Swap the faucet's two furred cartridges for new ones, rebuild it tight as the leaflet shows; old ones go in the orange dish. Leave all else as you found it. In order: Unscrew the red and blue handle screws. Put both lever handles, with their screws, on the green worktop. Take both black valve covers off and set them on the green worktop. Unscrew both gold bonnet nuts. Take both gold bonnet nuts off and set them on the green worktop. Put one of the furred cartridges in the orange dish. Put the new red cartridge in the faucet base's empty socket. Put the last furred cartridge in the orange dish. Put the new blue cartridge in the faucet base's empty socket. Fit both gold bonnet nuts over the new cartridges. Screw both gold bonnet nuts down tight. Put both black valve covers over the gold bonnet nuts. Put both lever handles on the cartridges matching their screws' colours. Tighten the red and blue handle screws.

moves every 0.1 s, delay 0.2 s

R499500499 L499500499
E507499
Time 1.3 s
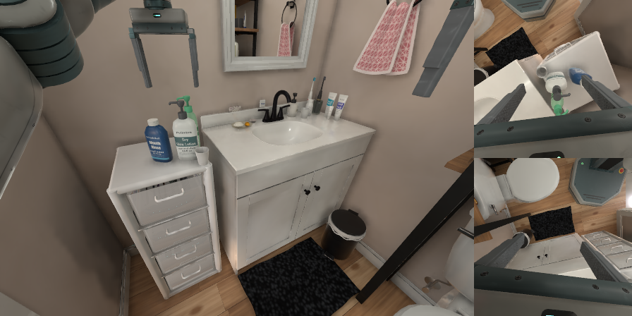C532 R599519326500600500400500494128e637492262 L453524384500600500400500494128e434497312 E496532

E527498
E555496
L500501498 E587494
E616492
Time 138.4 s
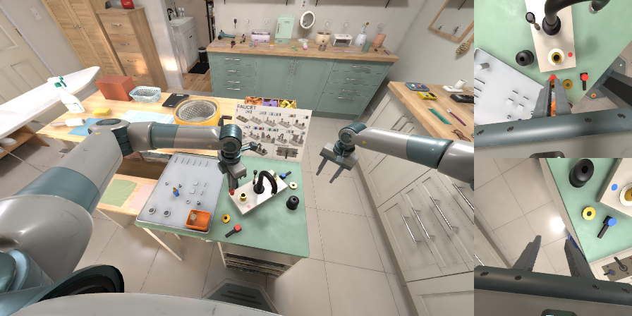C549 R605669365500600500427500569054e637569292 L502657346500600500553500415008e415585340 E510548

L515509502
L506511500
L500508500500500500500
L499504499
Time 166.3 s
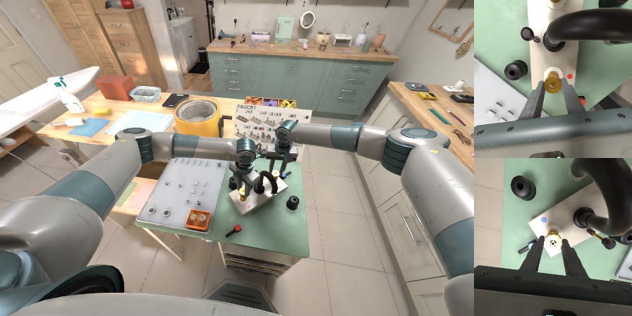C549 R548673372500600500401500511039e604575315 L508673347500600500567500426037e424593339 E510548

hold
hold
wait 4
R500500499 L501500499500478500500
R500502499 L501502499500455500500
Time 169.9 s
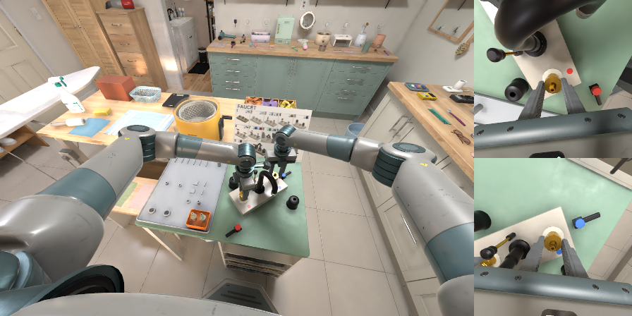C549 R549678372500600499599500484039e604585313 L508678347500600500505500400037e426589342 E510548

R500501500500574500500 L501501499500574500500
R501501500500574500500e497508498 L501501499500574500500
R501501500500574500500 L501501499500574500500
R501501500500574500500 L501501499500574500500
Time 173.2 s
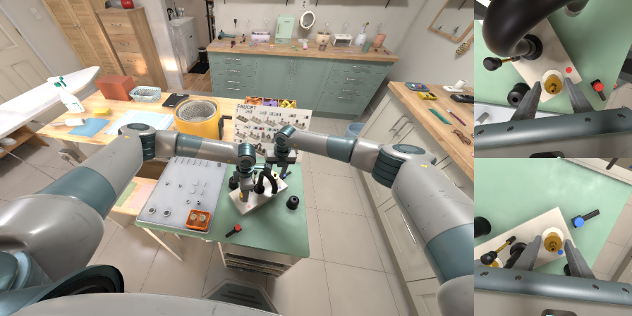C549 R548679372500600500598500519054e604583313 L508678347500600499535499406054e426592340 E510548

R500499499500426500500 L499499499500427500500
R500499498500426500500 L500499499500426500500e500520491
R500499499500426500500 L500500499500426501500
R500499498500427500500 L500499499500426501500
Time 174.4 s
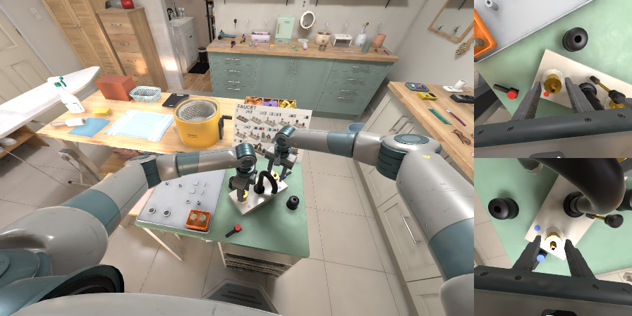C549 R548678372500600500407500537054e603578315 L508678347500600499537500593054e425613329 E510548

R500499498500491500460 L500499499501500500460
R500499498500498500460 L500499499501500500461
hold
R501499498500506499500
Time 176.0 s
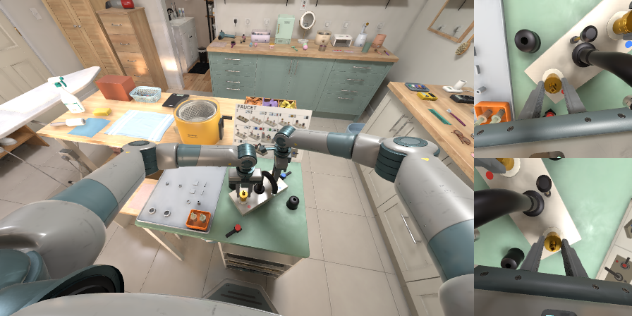C549 R548679372500600500532500595038e603581314 L508679347500600499598500480039e425599337 E510548

R501499498500574500500 L501499500500574499500
R501499498500574500500 L501499500500574499500
R501499498500574500500 L501498499500573500500
R501500498500573500500e498507499 L501498499500573500500
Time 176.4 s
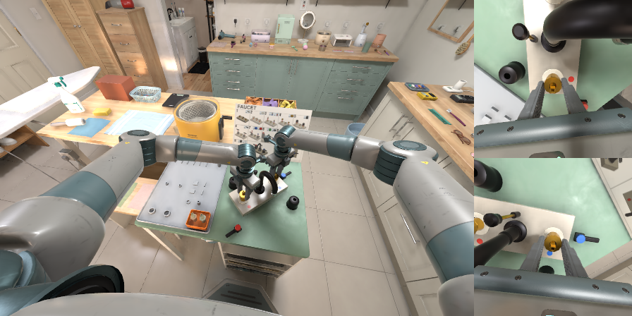C549 R549678372501600500596500528038e604584313 L508679347500600500539500408039e426592340 E510548

R501500498500573500500 L501498499500574500500e507479508
R501500498500574500500 L501498499500574500500
R501500498500574500500 L501498499500574500500
R501499498500574500500 L501498499500574500500
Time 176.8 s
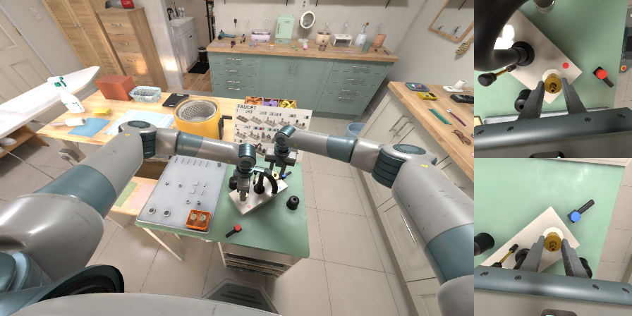C549 R549678372500600500590500456038e604585312 L508679347500600500467500406039e428585343 E510548

R501499498500574500500 L501498499500574500500
R501499498500574500500 L501499499500574500500
R500499498500570500500 L501499499500573500500
R500499499500552500500 L501499499500573500500e509483505
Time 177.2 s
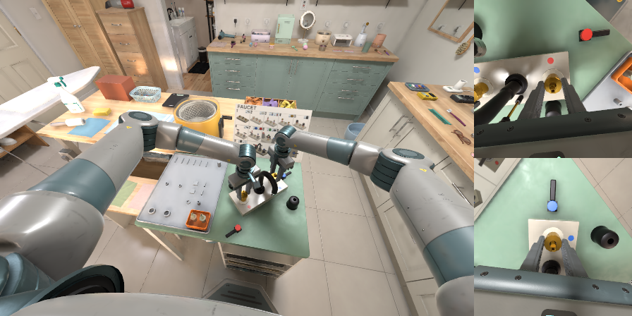C549 R549679372500600499525500403038e604589311 L508679347500600500407500464039e430579344 E510548

R500500499500532500500 L501498499500571500500
L501498499500553500500
hold
L501498499500511500500
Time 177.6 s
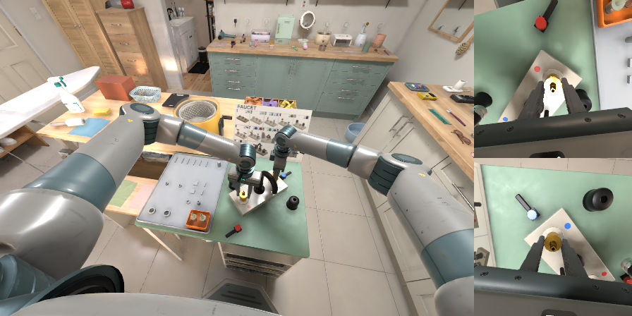C549 R548679372500600500469499405038e604591310 L508679347500600500410500544039e432574346 E510548

hold
hold
hold
R501500499500500500516 L500498499500500500515
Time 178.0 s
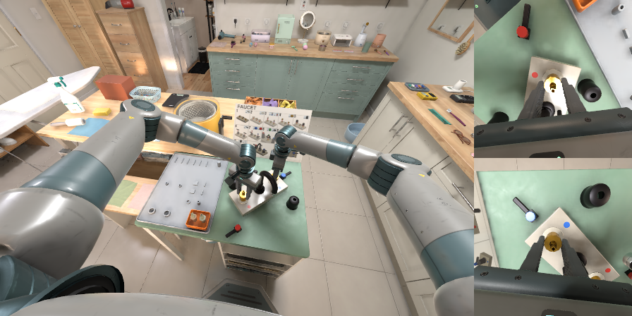C549 R548679372500600500467499406039e604591310 L508679347500600500419500559039e432574346 E510548

hold
hold
hold
R499498499500499500500 L500499499500489500500
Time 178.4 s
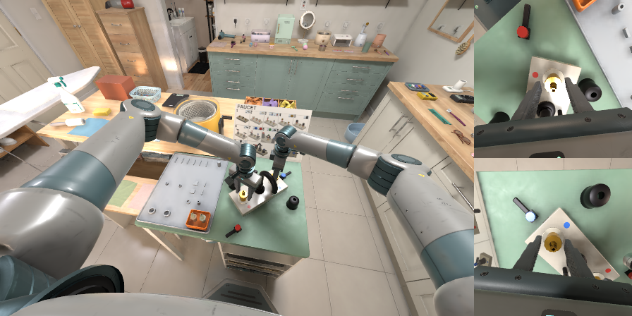C549 R549679372500600499467499406055e604591310 L508679347500600500419500559054e432573346 E510548

R499498499500497500500 L500499498500466500500
R499498499501487500500 L500499498500445500500
R500499498501466500500 L499499499500432500500
R500499498500445500500 L499499499500428500500
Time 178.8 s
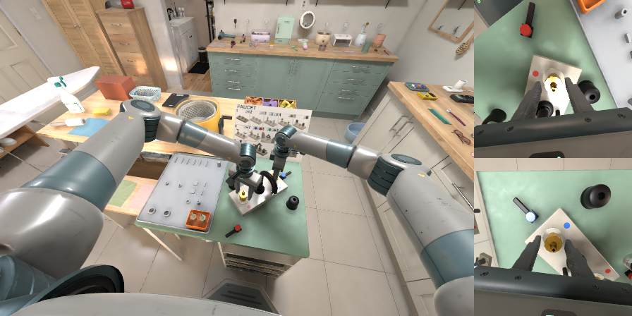C549 R548679372500600499469499405055e604591310 L508678347500600500409500541054e431575346 E510548

R500499499500432500500 L499500499500427500500e496515496
R500498499500428500500 L500500499500426500500
R500498499500427500500e497488506 L500499499500426500500
R499499499500427500500 L500499498500426500500
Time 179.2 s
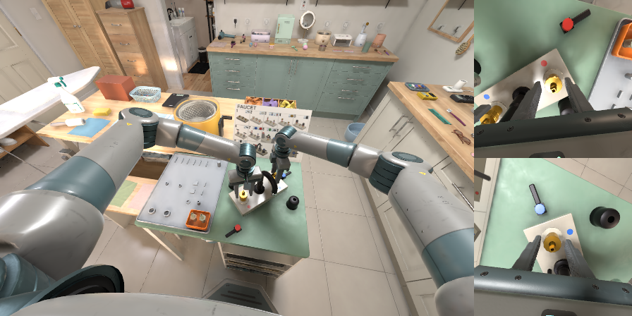C549 R549679372500600500529500404055e604589311 L508678347500600500408500461054e429580344 E510548

R499499499500426500500 L499499499500427500500
R499499499500426500500 L499499499501427500500
R500499499500426500500 L499499499501426500500
R500499499500426500500 L500499499500426500500
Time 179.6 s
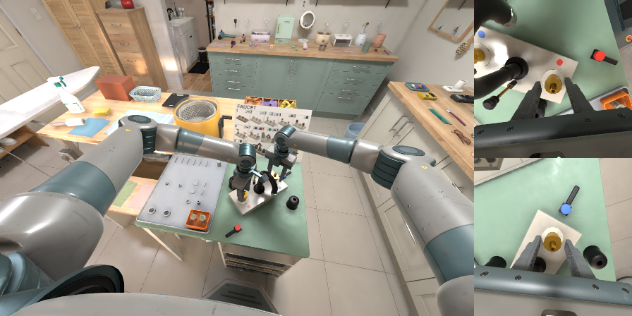C549 R548679372500600499591499458055e603585313 L508678347500600499470499405054e427586342 E510548

R500499499500427501500 L500499499500426500500
R500499498500427501500 L500500499500426500500
R500499498500426501500 L500500499500427500500e499519492
R500498498500426500500 L500499499500427500500
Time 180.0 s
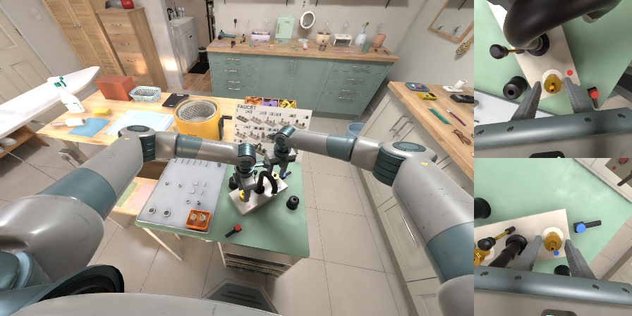C549 R548679372500600500591500541055e604583313 L508678347500600499552499415054e425594339 E510548

R500498499500426500500 L500499499501427500500
R500499499500426500500 L499499499500426501500
R500499499500426500500 L499499499500426501500
R500499499500427500500 L500499499500426500500
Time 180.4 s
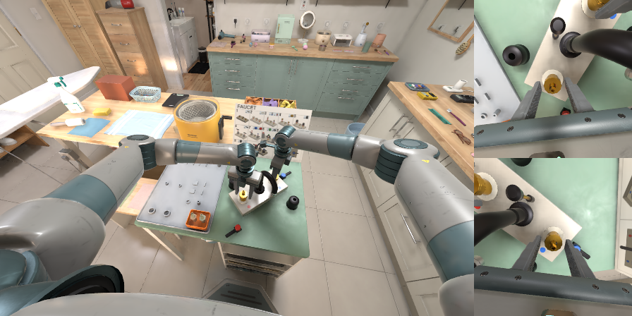C549 R548679372500600500528500596055e603581314 L508678347501600500599499483054e424600336 E510548

R500499499500427500500 L500499499501426500500
R499498499500427500500 L500499499501427500500e503522487
R499498499500426500500 L500499499500435500500
R499499499500426500500 L500499499500454500500
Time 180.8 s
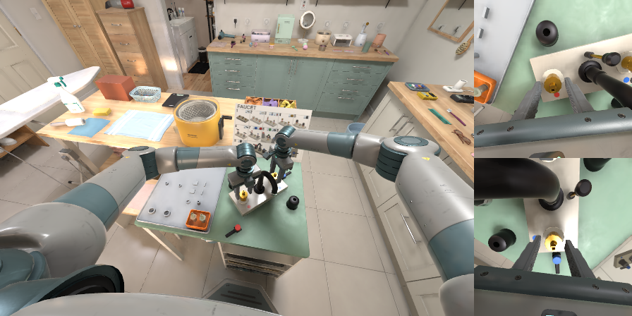C549 R548679372500600500446500584055e603579314 L508678347500600500577500564054e424608331 E510548

R500500499500433500500 L500500499500474500500
R500499499500455500500
R500499499500477500460 L500499499500497500460
R500499499500492500460 L500499499500500500460
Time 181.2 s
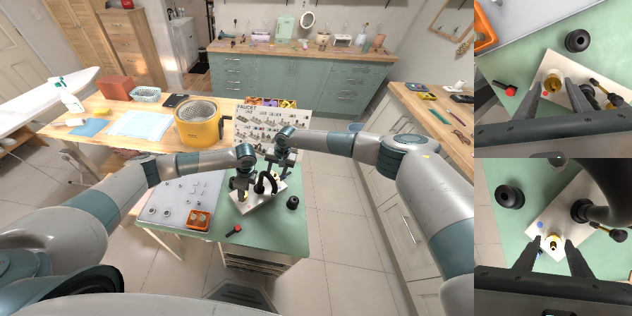C549 R548679372500600500402500519055e603578315 L508678347500600500536500593054e425612329 E510548

R500499498500498499490 L500499499500500500460
R500499498500500500490 L500499499500500500490
R500499498500508500490 L500499499500501500490
R500499498500529500500e497499502 L500499499500503500490
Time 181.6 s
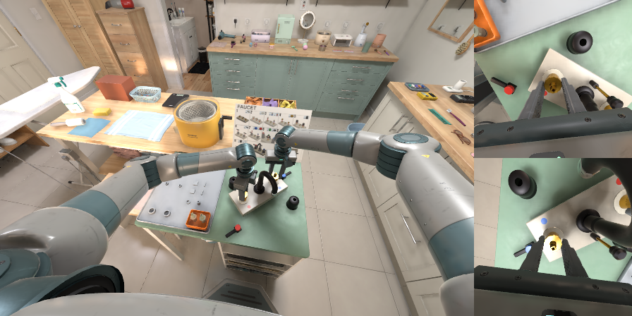C549 R548679372500600500400500506039e603578315 L508678347500600500534500594039e425612329 E510548

R500499498500551500500 L500499499500510500500
R501499498500566500500 L501499499500530500500
R501499498500572500500 L501499499500551500500
R501499498500573500500 L501499499501566500500
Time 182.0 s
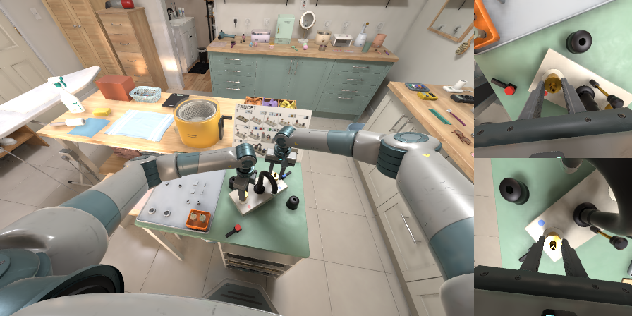C549 R548679372500600501409500541039e603577315 L508678347500600500540500591039e425611330 E510548

R501499498500574500500 L501499499501572500500e501474515
R501499498500574500500 L500499499501573500500
R500499498500574500500 L500499499500574500500
R501499498500574500500 L500499499500574500500
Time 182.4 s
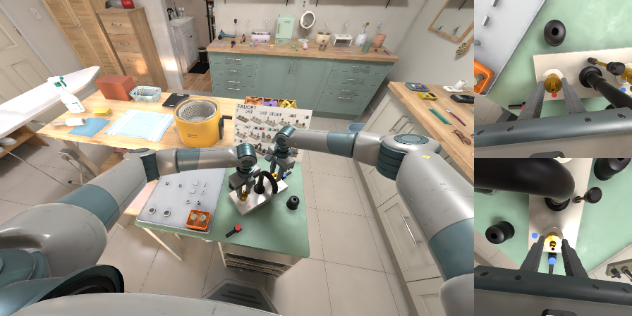C549 R548679372500600500470500595039e603579314 L508678347500600500591500541039e425603334 E510548

R501499498500574500500 L501499499500574500500
R501499498500574500500 L501499500500573500500
R501499498500574500500 L501499500500574500500
R501499498500574500500 L501499500500574500500e505478510
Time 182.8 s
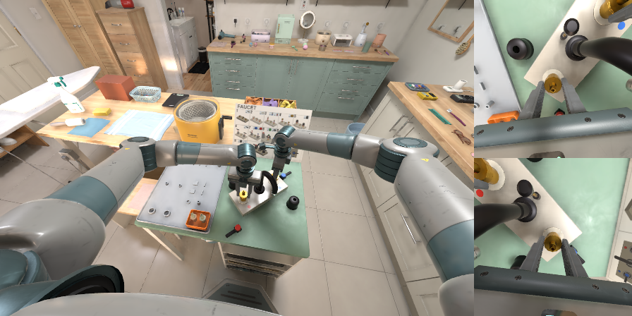C549 R549679372501600500561500579039e604582314 L508678347500600500586500448039e425596338 E510548

R501499498500574500500 L501499499500574499500
R501499498500574500500e498506499 L501499499500573499500
R501499498500574500500 L501499499500574499500
R501499498500574500500 L501499499500574500500
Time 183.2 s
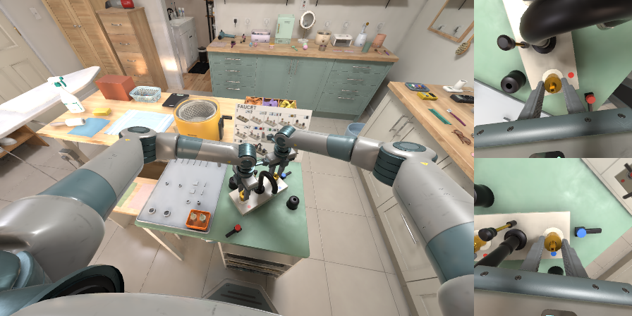C549 R549679372500600500599500516039e604584313 L508678347500600500527500404039e426589341 E510548

R501499498500575500500 L501499499500574500500
R501499498500575500500 L501499499500574500500
R501499498500574500500 L501499499500574500500e507482506
R501499498500574500500 L501499498500574500500
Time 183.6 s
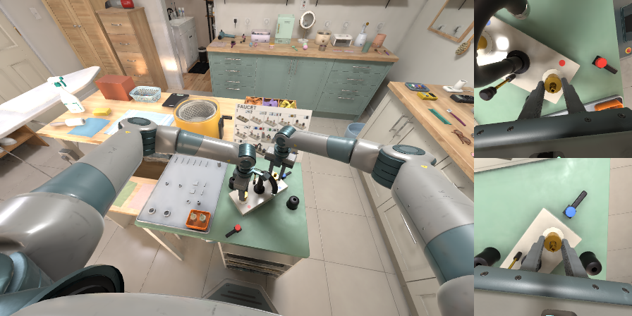C549 R549679372500600500577500436039e604587312 L508678347500600500445500416038e428583343 E510548

R501499498500574500500 L501499498500573500500
R501499498500569500500 L501499498500573500500
R501499498500551500500 L501499498500574500500e509483505
R501499498500530500500 L500499498500570500500
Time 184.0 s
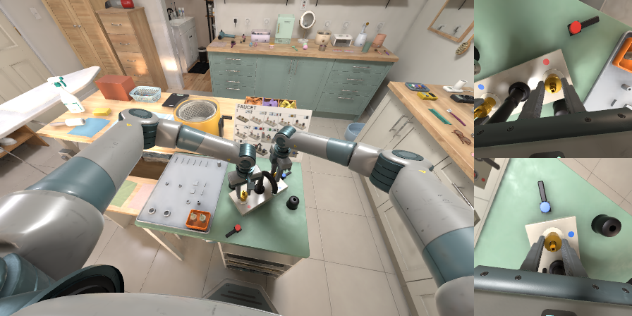C549 R548679372500600500502500400039e604590310 L508679346500600500401500486038e430578345 E510548

L500499498500550500500
L500499498500527500500
hold
hold
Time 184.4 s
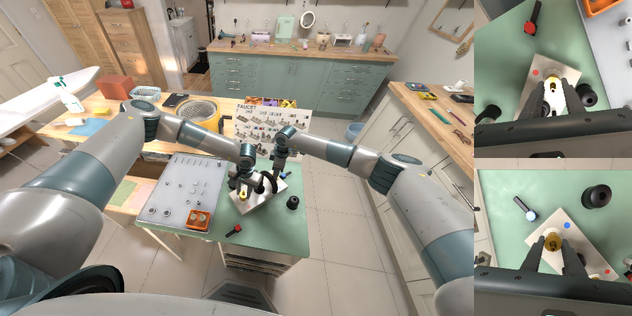C549 R548679372500600500467500406039e604591310 L508678346500600500416500555038e432573346 E510548

hold
hold
R501499498500500500516 L500499498500500500516
hold
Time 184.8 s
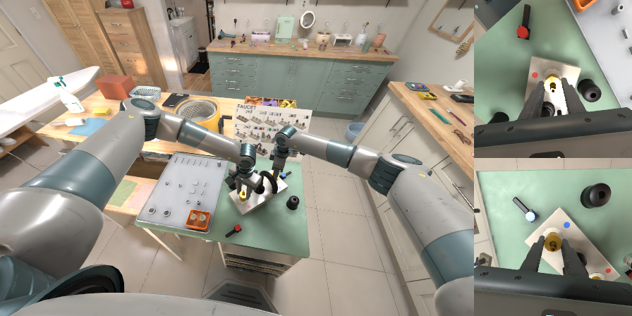C549 R548679372500600500467500406039e604591310 L508678346500600500419500559038e432573346 E510548

L500499499
hold
R499499500500499500500 L500499500500487500500
R499499500500496500500 L500499500500464500500
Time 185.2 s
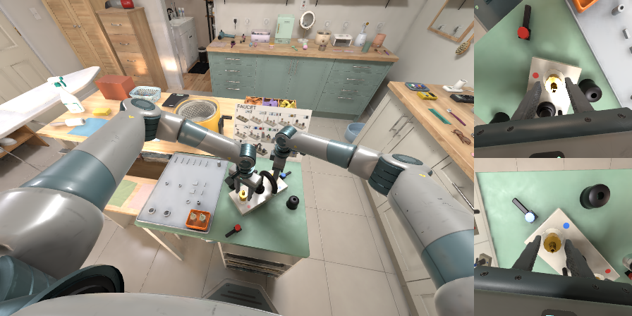C549 R549679372500600500466500406055e604591310 L508678346500600500419500559054e432573346 E510548

R500499499500485500500 L499499499500443500500
R500498499500463500500e497492504 L499499499500432500500
R500498499500444500500 L499499499500428500500
R499498499501432500500 L500500499500427500500
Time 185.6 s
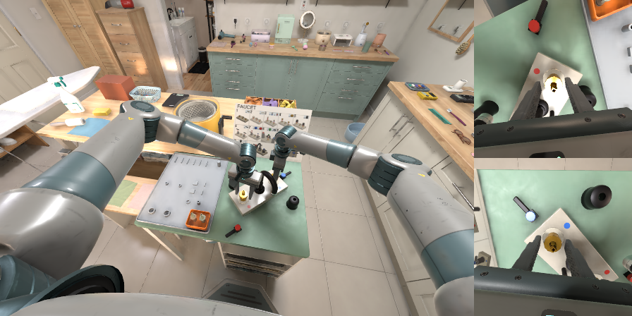C549 R548679372499600499482499402055e604591310 L508678346500600500401500510055e430576345 E510548

R500499499501428500500 L500500499501426500500
R500499499500426500500 L500500500501426500500e496517495
R501499499500426500500 L500500499500426500500
R500498499500426500500 L500499499500426500500
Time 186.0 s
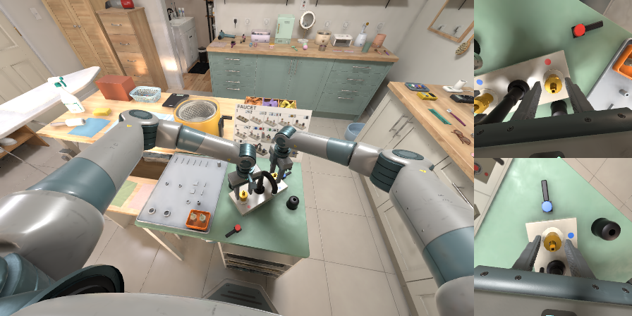C549 R548679372500600500550500413055e604587311 L508679347500600500420500440055e428582343 E510548

R500499499500427500500 L500499499500426500500
R499499499500427500500 L500499499501427500500
R499499499500426500500 L500499499501427500500
R500498499500426500500 L500499499500427500500e497518493
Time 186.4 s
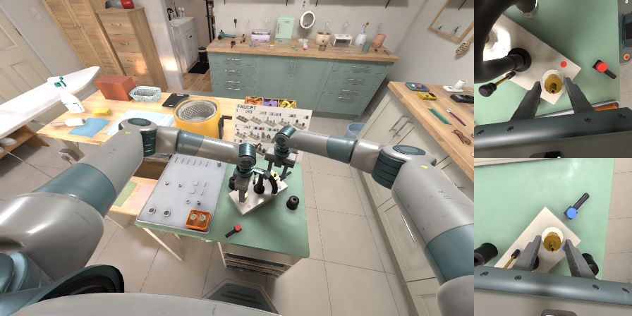C549 R549679372500600500598500481055e604585313 L508679347500600499493499400055e427588341 E510548

R500498499500426501500 L499499499500426500500
R500499499500426500500 L499500499500426500500
R500499499500427500500e496492504 L499499499501426500500
R499499499500427500500 L500499499501426500500
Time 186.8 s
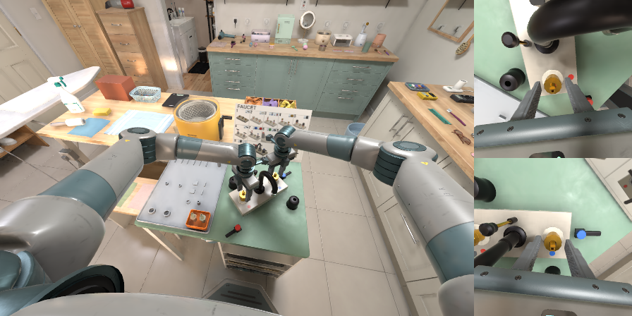C549 R549679372500600500579500562055e604582313 L508678347500600499571499429055e425595339 E510548

R499498499500427500500 L500499499500426500500
R500499498500426500500 L500500499500427500500
R500498498500426500500 L500500499500427500500
R500498499499426500500 L500499499500427501500e503521489
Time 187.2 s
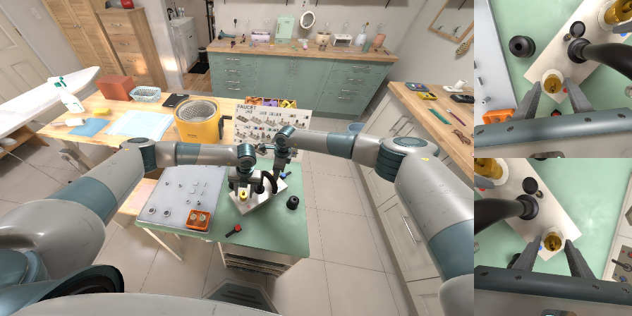C549 R548679372501600500505500600055e603580314 L508678347501600500600499507055e424603335 E510548

R500499499499426500500 L500499498500426501500
R500499499500426500500 L500499499500436501500
R500499499500426500500 L499500499500456500500
R500499498500435500500 L500500499501477500500
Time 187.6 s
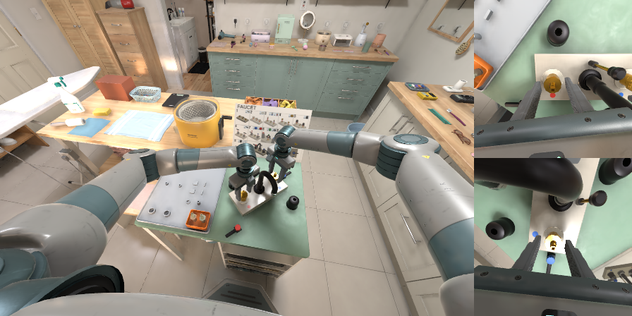C549 R548679372500600500421500561055e603578315 L508678347500600500553500585055e425610331 E510548

R500499498500457500500 L500499499501491500500
R499499499500479500460 L500499499500497500460
R500499499500494500460 L500499499500499500460
R500499499500499500460 L500499499500500500460
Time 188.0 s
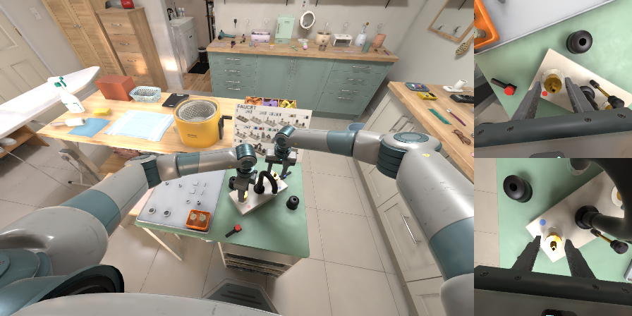C549 R548679372500600500400500509055e603577315 L508679347500600500535500594054e425612329 E510548

R500499499500500500490 L500499499500500500490
R500499499500509500490 L500499499500500500490
R500499499500531500490 L500499499500500500490
R500499499500553500500 L500499499500506500500
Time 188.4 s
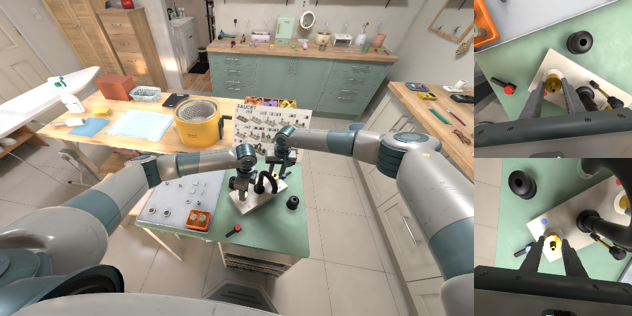C549 R548679372500600500400500508039e603577315 L508679347500600500534500594038e425612329 E510548

R501499499500567500500 L500499499500524500500
R501499499500572500500e497503501 L500500499500543500500
R501499499500573500500 L500500499500559500500
R501499499500574500500 L500499499500567500500
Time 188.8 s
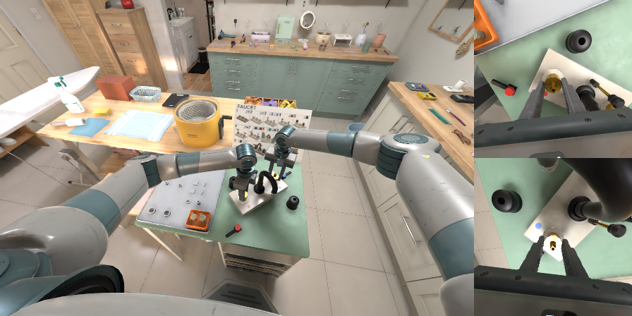C549 R548679372500600500420500561039e603579315 L508679347500600500547500588038e425610331 E510548

R501499499500574500500 L500500499500572500500
R501499499500574500500 L500500499500573500500e501475514
R501499499500574500500 L500500499501574500500
R501499499500574500500 L500500499501574500500
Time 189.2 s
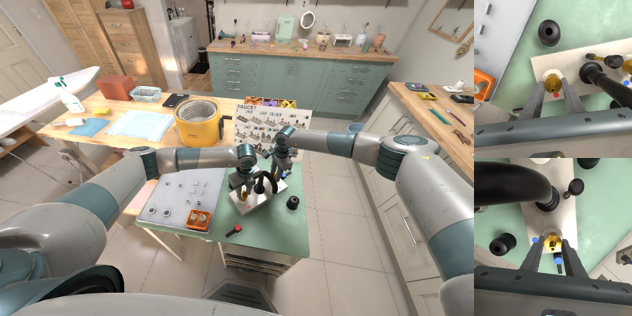C549 R548679372500600500494500600039e603580314 L508679347500600500595500530038e425603335 E510548

R501499498500574500500 L500500499500574500500
R501499498500574500500 L500500499500574500500
R501499498500574500500 L500500499500573500500
R501499498500574500500 L501500499500573500500
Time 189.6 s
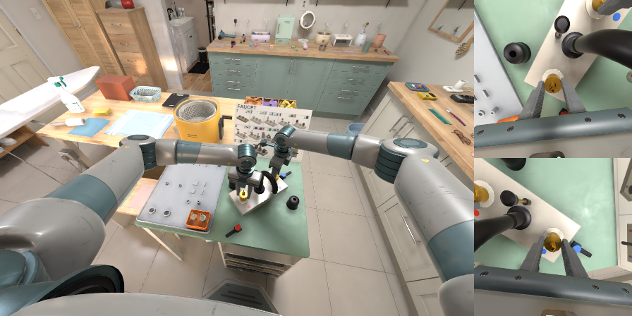C549 R548679372500600500571500570039e604582313 L508679347500600500585500448038e425595339 E510548

R501499498500573500500e498506499 L501500499500574500500
R501499498500573500500 L501499499500574500500
R501499498500574500500 L501499499500574500500e507479508
R500499498500574500500 L501500499500574500500
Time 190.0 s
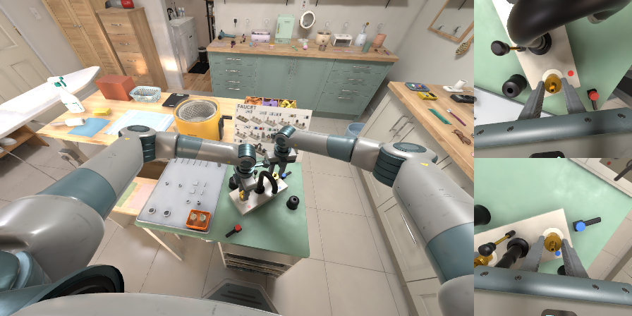C549 R549679372500600500600500493039e604584313 L508679347500600500517500401038e427588341 E510548

R500499498500574500500 L501500499500574500500
R500499498500574500500 L501500499500574500500
R500499498500572500500 L501500498500574500500
R500499498500568500500 L501500498500574500500
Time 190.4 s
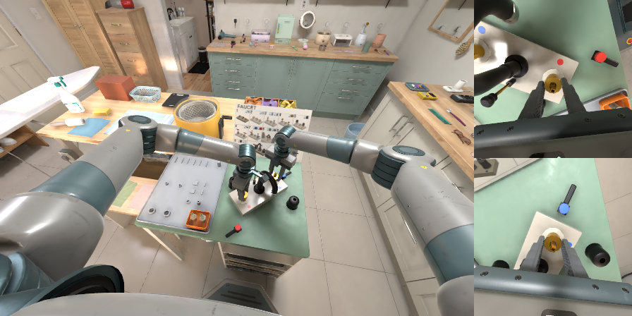C549 R549679372500600500560500420039e604587312 L508679347500600500436500423038e428582344 E510548

R500499498500559500500 L501500498500573500500
R500499499500540500500 L501500498500573500500e509483505
L501500499500569500500
R500499499500507500490 L501499500500550500490
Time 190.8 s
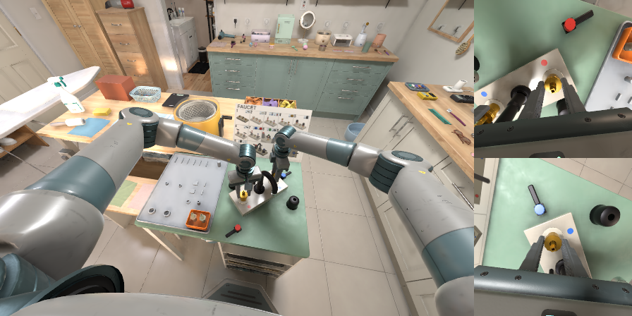C549 R549679372500600500489500401038e604590310 L508679347500600500400500496039e431577345 E510548

R500499499500503500490 L501499499500527499490
R499499499500502500490 L501499499500510499490
hold
hold
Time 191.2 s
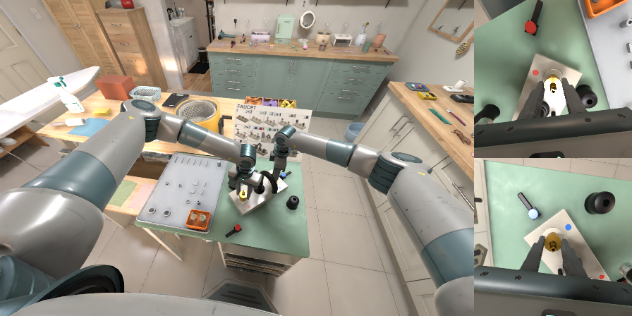C549 R549679372500600500480500402038e604590310 L508679347499600500412500547039e432574346 E510548

hold
hold
R500499499500501500517 L501499499500501500515
hold
R500499499 L500499499500500500500
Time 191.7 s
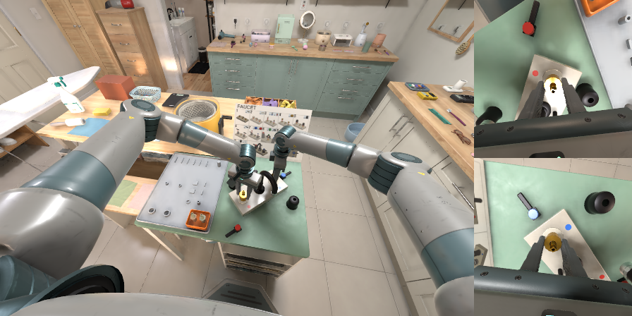C549 R548679372500600500479500402038e604590311 L508679347500600500412500548041e432574346 E510548

hold
R500495499 L499494499
R499480498 L499479500
R500465498 L499464500
